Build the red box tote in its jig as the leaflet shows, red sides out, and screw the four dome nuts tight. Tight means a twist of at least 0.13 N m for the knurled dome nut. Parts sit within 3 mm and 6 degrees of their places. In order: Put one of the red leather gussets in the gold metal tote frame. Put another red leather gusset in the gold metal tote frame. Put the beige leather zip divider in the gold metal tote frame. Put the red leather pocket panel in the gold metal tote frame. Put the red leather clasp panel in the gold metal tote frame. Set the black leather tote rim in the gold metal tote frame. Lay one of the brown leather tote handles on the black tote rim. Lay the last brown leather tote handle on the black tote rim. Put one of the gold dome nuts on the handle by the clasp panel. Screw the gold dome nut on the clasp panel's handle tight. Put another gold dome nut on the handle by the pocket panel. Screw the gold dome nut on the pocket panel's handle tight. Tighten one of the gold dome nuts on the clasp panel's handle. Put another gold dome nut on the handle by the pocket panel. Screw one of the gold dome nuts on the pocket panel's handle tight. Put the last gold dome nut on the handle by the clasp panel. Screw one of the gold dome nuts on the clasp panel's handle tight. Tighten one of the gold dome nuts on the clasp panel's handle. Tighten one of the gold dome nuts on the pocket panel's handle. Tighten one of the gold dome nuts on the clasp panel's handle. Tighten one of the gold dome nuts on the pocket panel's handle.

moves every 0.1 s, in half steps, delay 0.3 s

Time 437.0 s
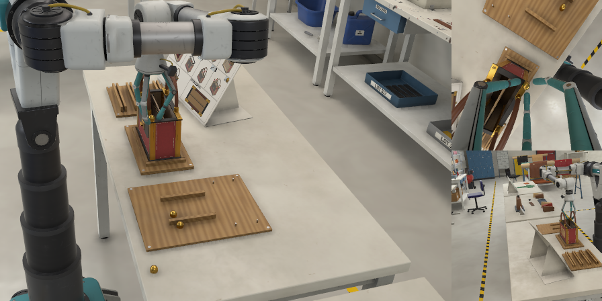C531 R462688589502600502406503465032t500478699i519511699m481512699e515597524

R498496502500374498500
R498496502500408500500
R498500502500448500500
hold
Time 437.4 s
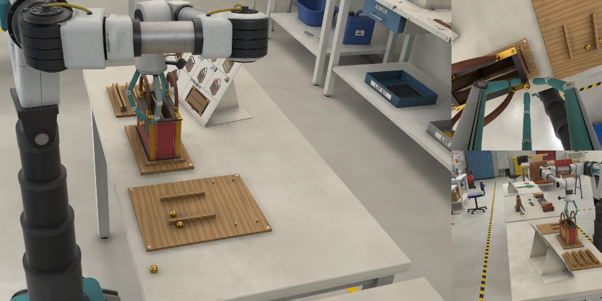C531 R463688591501600503452503412032t500478699i519511699m481512699e514597524

hold
hold
hold
R496498500
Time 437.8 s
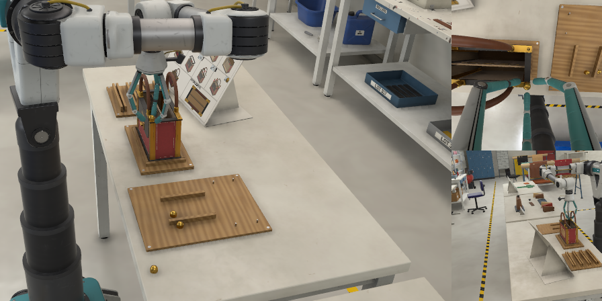C531 R463688592500600503481503402032t500478699i519511699m481512699e514596524

R494496502
hold
hold
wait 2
Rt500501500i498499500m501499500
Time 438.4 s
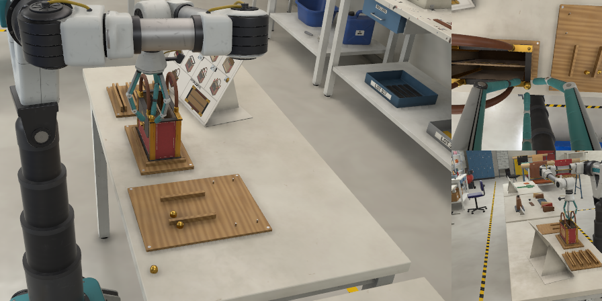C531 R463688592500600503481503402032t500478699i519511699m481512699e514596524

Rt500503500i496498500m503497500
Ri496498500
Rt500503500i496498500m503498500
Rt500503500i496497500m504498500
Rt500503500
Rt500503500i501500500m503498500
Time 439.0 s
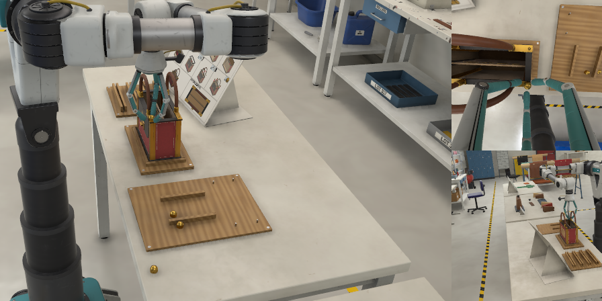C531 R463688592500600503481503402025t500481699i515509699m484509699e514595525

Rt500503501i501500500m503498501
Rt500503501m503498501
Rt500504500m504498500
Rt500505500m505497500
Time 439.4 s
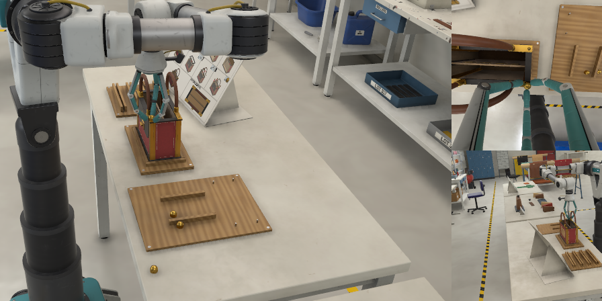C531 R463688592500600503481503402018t500484699i514508700m487507699e514595524

Rt500506500m506497500
Rt500504499i494497499m506497498
Rt500509497i487493496m512493495
Rt500509496i485492495m513493494
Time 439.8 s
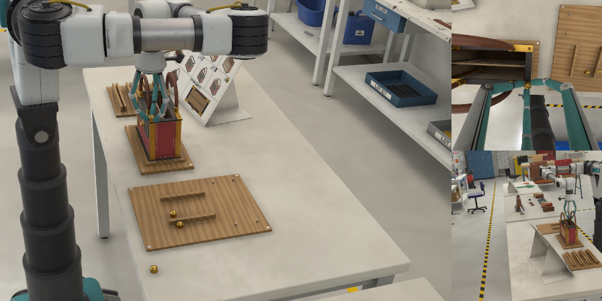C531 R462688592500600503481503402013t500489700i515508700m491505700e514595525

Rt500511495i485491494m515492493
Rt500512495i483490493m517491492
R498498500
Ri483491493
Ri483492493
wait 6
R498498500500514500500
R498498500500526500500
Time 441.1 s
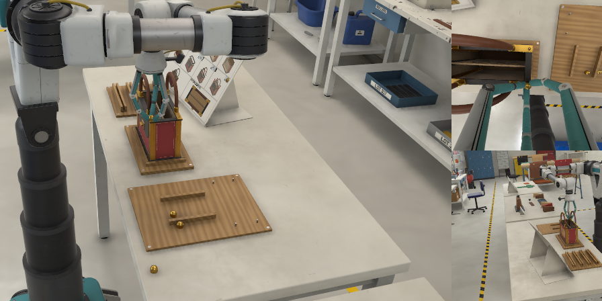C531 R463688592500600503481503402007t500492698i512506699m493503699e514596524

R498498500500536500500
R498498500500540500500
R498498500500542500500t500513495i480491492m520489490
R498498500500540500500t500515495i477490491m522487489
R498498500500528500500t500517494i475489490m524486488
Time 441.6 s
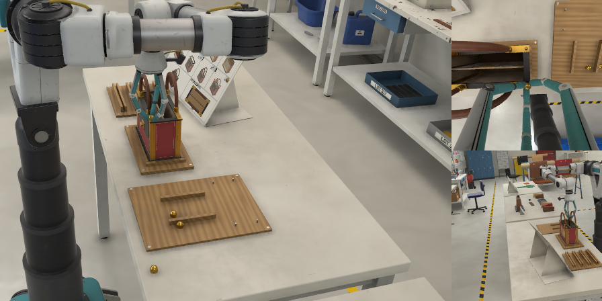C531 R463688592500600503471503404007t500492698i512506699m493503699e514596524

Rt500514495i479492492m522487489
Rt500516493i476492490m524485487
R498498500500502498500m524484487
hold
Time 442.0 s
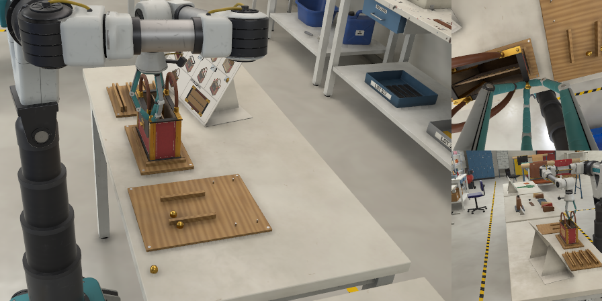C531 R463688591500600503451503413005t500493698i511505698m493504699e514597524

Rt500515494m522484488
hold
R498498500500508500500
R498498500500520500500i475493490m522483488
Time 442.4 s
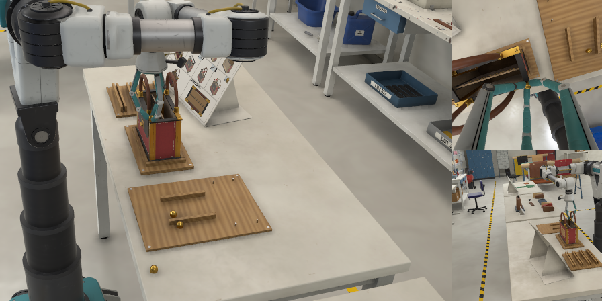C531 R463688591501600503449503414005t500493698i511505699m493504699e514597524

R498498500500532500500
R496498500500538500500
R496498500500540500500i474494490m522481487
R498498500500542500500
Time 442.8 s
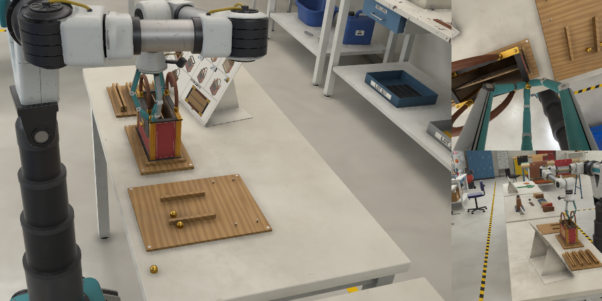C531 R463688591501600503446503416005t500493698i511505699m493504699e514597524

R498498500500536498500i474496490m520479487
hold
hold
Ri474498490m519476487
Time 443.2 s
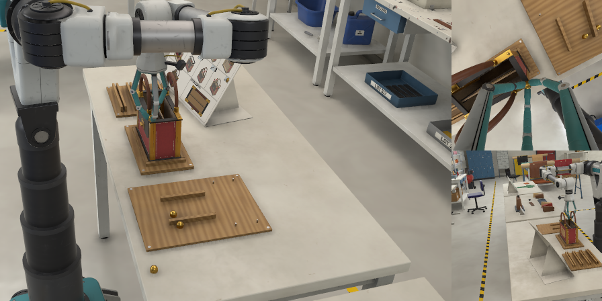C531 R462688590501600503429502429006t500492698i512504699m494506699e515598524

hold
hold
R498498500500514500500i482489492m519475487
R500498498500526500500t500516494i495486497m522495491e502494494
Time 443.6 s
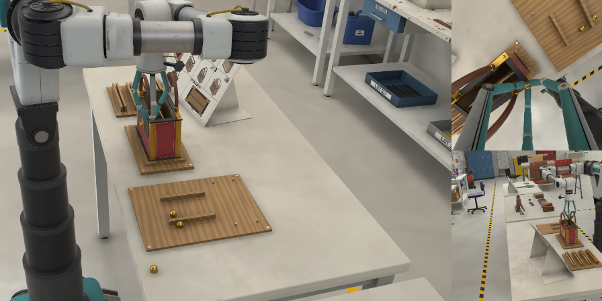C531 R462688590502600502423503436006t500492698i511504698m494507700e514598524

R498500496500538500500t500515495i500489499m522497492
R498500496500540500500t500495502i516499508m501509503
R496500496498542500500t500494502i512498507m503507503
R498500496498540500500i511497507
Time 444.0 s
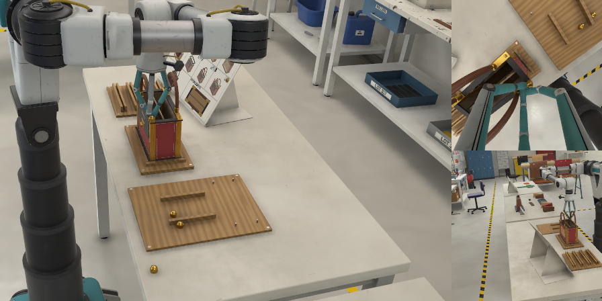C531 R462688591502600503419503441003t500495697i490504692m495493696e514598524

R498502496498530500500t500504499i506496502m509504498
R498504496t500509498i503493500m513502496
hold
Rt500507498i503493500m510501497
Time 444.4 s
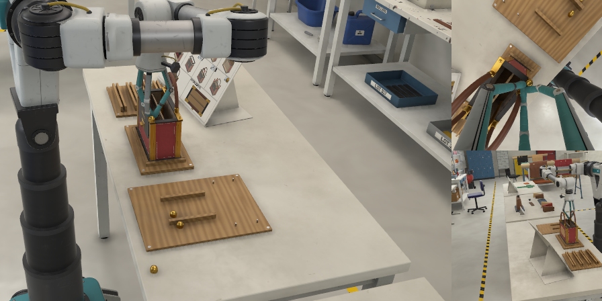C531 R462687590502600502408503460004t500491699i493504695m493495699e515597524

R498504496500500500500
hold
R498502496t500504498i504496500m508502497
R498498496t500496499i512501502m499507499
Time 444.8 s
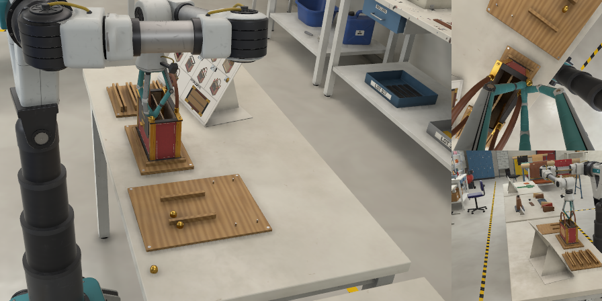C531 R462687590502600502406503467002t500493699i494505696m495496699e515597524

R498496496t500488501i521506504m489512501
Rt500485501i523508504m486514501
Rt500488501i524507504
Rt500495500i523505504
